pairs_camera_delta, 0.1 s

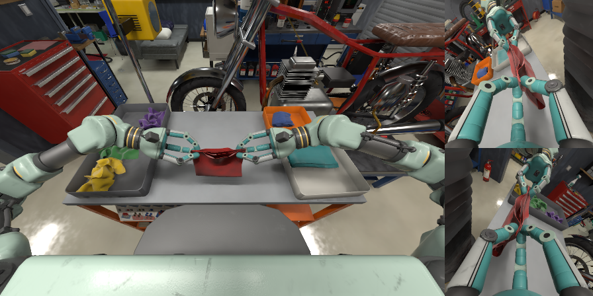R 58 11 453, -93 24 29, -1 -79 61, 1, tips 0 -10 149, 5 6 147, -2 7 146. L -81 11 451, 92 23 30, 1 79 -61, 1, tips 0 11 145, 6 -5 143, -4 -5 143. Base. Head 0 52. Camera 1489, 0 -61 -79

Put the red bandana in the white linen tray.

R: position x=+0 y=+0 z=+0 grip=+14 thumb thumb_x=+0 thumb_y=+22 thumb_z=-12 index index_x=-19 index_y=-14 index_z=-15 middle middle_x=+18 middle_y=-15 middle_z=-15 | L: position x=+0 y=+0 z=+0 grip=-1 thumb thumb_x=+0 thumb_y=-13 thumb_z=-7 index index_x=-12 index_y=+8 index_z=-9 middle middle_x=+11 middle_y=+9 middle_z=-8 | head pan=-0.1 tilt=+0.0
